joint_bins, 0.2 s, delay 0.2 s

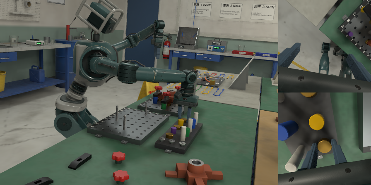R joints 95 65 -98 86 -88 86 -40, 486 -410 35, 0 0 -100, -88 48 0, 31. L joints 110 46 -77 97 -71 115 -123, 425 225 263, 0 0 -100, 0 -100 0, 110. Torso joints 280. Base. Camera 139 -1678 467, 9 97 -24, 99 -8 7

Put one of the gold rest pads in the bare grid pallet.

132 128 131 128 129 135 128 1 128 128 128 128 128 128 128 255 128 128 128 128
